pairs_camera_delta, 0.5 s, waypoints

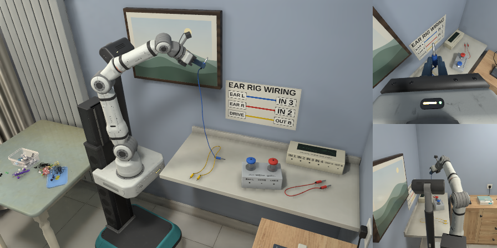R 74 -284 1477, 78 32 53, 35 48 -81, 13. Base. Camera 1144, -6 -85 -53

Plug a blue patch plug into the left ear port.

position x=-10 y=-49 z=-26 rotation rx=+1.9 ry=+2.9 rz=-5.0 grip=-13
